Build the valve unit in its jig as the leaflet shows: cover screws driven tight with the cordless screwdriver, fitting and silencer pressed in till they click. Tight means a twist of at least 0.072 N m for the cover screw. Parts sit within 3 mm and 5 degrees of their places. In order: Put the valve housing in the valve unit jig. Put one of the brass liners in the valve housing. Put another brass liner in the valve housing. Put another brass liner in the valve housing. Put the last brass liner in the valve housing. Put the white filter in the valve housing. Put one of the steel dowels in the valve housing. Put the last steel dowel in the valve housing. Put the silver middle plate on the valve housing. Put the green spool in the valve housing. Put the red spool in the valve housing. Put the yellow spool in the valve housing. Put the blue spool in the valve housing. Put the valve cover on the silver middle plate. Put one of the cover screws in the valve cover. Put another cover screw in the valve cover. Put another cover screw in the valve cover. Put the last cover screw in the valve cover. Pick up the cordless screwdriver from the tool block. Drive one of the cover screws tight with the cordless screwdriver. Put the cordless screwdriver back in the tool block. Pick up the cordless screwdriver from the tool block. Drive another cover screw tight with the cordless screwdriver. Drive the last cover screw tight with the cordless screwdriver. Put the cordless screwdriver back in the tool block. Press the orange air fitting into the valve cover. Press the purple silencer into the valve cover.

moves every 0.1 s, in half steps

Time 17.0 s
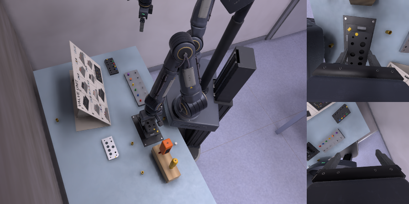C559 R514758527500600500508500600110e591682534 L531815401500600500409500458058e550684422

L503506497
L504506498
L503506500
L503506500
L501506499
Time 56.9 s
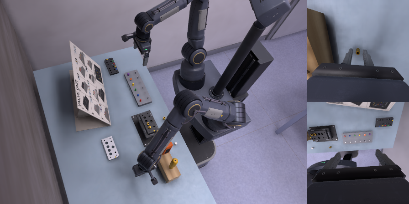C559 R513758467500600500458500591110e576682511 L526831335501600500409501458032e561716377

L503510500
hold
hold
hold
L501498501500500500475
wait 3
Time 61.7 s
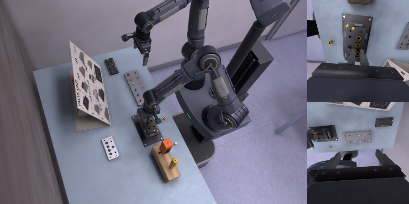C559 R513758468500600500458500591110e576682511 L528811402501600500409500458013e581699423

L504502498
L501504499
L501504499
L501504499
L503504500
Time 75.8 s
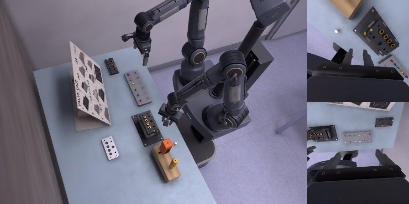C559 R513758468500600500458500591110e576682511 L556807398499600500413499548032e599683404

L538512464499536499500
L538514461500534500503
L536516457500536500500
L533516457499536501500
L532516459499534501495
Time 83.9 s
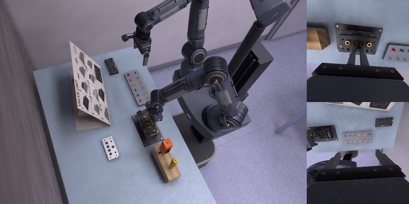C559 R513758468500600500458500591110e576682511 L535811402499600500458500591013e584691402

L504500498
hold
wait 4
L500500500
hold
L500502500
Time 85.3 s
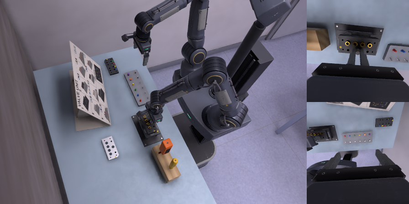C559 R513758468500600500458500591110e576682511 L535812402499600500458500591013e583692402

L501504499
L501504499
hold
L503504500
L503504500
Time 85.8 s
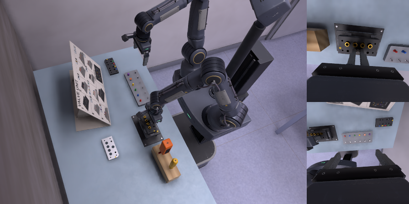C559 R513758468500600500458500591110e576682511 L535814402499600500458500591013e582692402

L503504500
L503502500
L503502500
hold
hold
L503498500
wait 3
L501500499500500500514
L501500499500500500511
hold
hold
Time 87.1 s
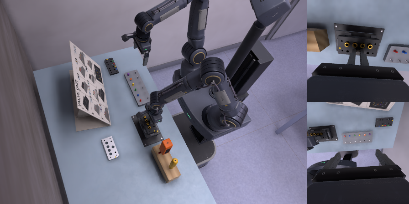C559 R513758468500600500458500591110e576682511 L535814402499600500458500591015e581693402

hold
hold
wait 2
R503504500 L503488500
R503510503500500500491 L501476499500500500504
R505522507 L497460494500496500500
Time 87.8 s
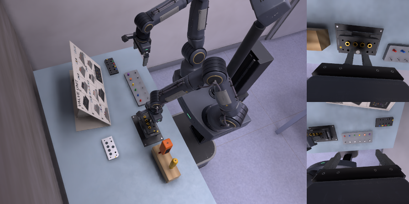C559 R513760468500600500458500591110e576682511 L535811402500600500458500591024e583692402

R505532510500500500483 L489450488500490500505
R505540513 L476460478500480500500
R505544513500500500488 L465482471500470500504
R505546513 L456496465500464500500
R505544513500500500492 L456500463500462500504
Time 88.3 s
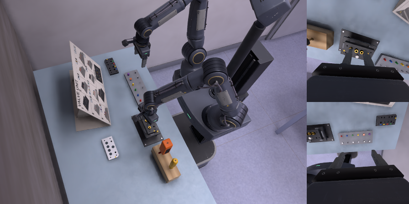C559 R513771471500600500458500591077e574682510 L526805395500600500437500578037e583691400

R506544514 L457498461500462500500
R506544514500500503492 L457496458500464500504
R504544514 L455498457499464501500
R504544514500500500492 L456498460499464501504
R504544514 L457498461501462501500
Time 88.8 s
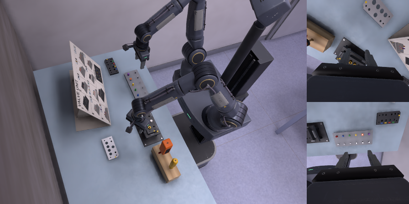C559 R514784475500600500458500591060e571682510 L513804384500600499415501552045e575698399

R504544514500500500492 L460496458501462501504
R504546514 L467496456500462500500
R503548511501500501491 L472496453499462501506
R505544510 L477500444499464501500
R506544511500500500495 L483502433500464500506
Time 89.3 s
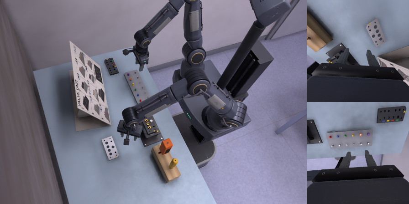C559 R514796479500600500458500591038e564684508 L505804371500600499402500520060e568704396

R506544511 L489502425500462500500
R505544510500500500496 L495500420500464500506
R505546507 L502500418500464503500
R502546507500500500496 L506502416500464503506
R502546507 L509502416500464500500e486522468
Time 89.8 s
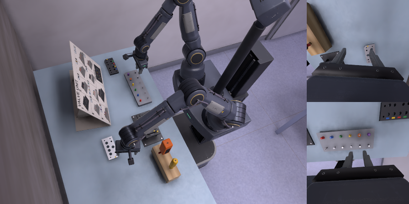C559 R515809481501600500458500591030e554687506 L504805350500600500401500486073e564709386

R502544507500500503497 L509502419500464500506
R505542507 L508502423500464500500
R505538507 L505500432500468500500
R504528504500500500500 L506498449500478500500
R503516503 L504498469499488501500
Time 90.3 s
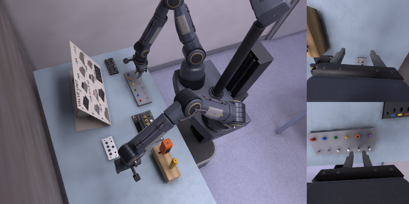C559 R515819483500600500458500591027e545691504 L505805333501600500408501460079e561715378

R501506501 L503498484499494501500
R501502501500500500503 L503498494500498500504
L503498500500500500500
hold
hold
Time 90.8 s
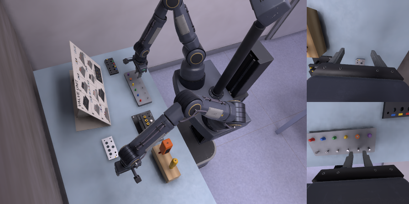C559 R515820483500600500458500591030e544691504 L505805331500600500409500458083e561715377

R503498500500500500497 L501500501500500500497
hold
hold
L503498500
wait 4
R504498498
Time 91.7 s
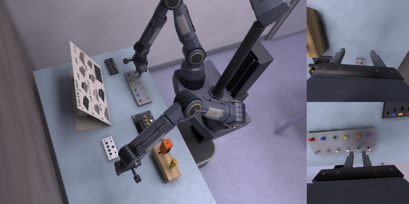C559 R515820483500600500458500591026e544691504 L505805331500600500409500458080e561715377

hold
R503498500
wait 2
R501506501
R500516503500500500503
R500530503
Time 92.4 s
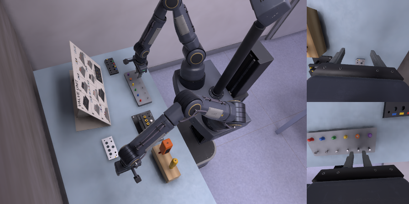C559 R515821483500600500458500591026e542692503 L505805331500600500409500458080e561715377

R499536501
R501532501
R503522500501500501495
R503510500
hold
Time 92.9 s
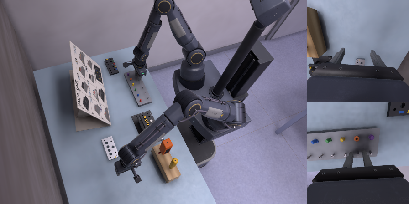C559 R515829483500600501458499591023e536696500 L505805331500600500409500458080e561715377

hold
hold
hold
R503498500500500500476
hold
hold
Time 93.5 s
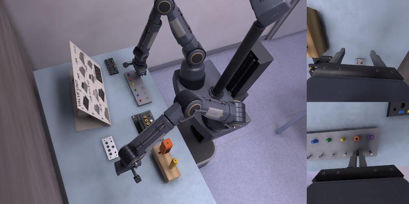C559 R515828483500600501458499591006e536696500 L505805331500600500409500458080e561715377

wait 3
R503490500
R503478500
R501460499
R501442496
R505430477
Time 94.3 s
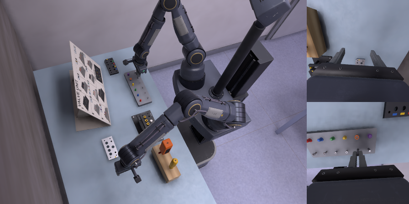C559 R515821483500600501458499591006e543691503 L505805331500600500409500458080e561715377

R508432453
R509446427
R513462412
R517472407
R517474407
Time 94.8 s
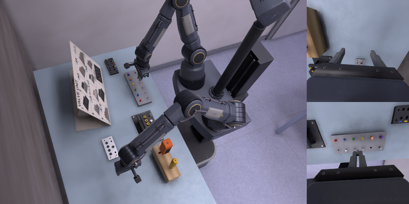C559 R517808464500600501458499591006e550687499 L505805331500600500409500458080e561715377

R517474407
R517474407e486504468
R520478407
R523482410
R527486408
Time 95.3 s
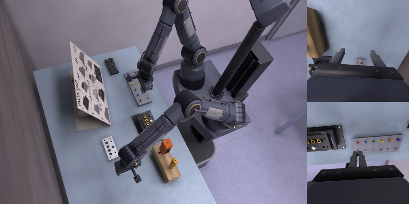C559 R522802440500600501458499591006e547687489 L505805331500600500409500458080e561715377

R528490409
R531494409
R534498412
R537498412
R538498413
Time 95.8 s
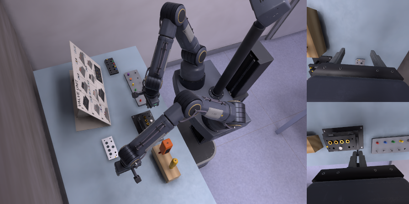C559 R530801416500600501458499591006e544690472 L505805331500600500409500458080e561715377

R540500412
R540502412
R532512432
R523522454
R513526477
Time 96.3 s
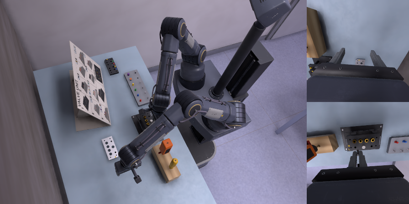C559 R539803396500600501458499591006e545694456 L505805331500600500409500458080e561715377

R505522494
R501512501
hold
hold
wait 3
R502498504
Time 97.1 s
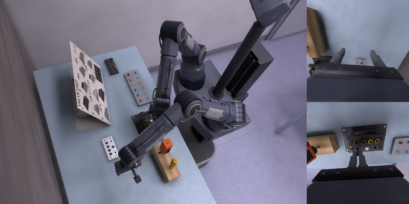C559 R539806395500600501458499591006e544696453 L505805331500600500409500458080e561715377

hold
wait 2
R501500501
R500502500
hold
R500502500
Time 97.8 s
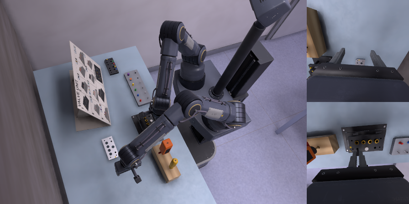C559 R539807395500600501458499591006e544696453 L505805331500600500409500458080e561715377

hold
R501502501
R503502500
R503504500
R500502500
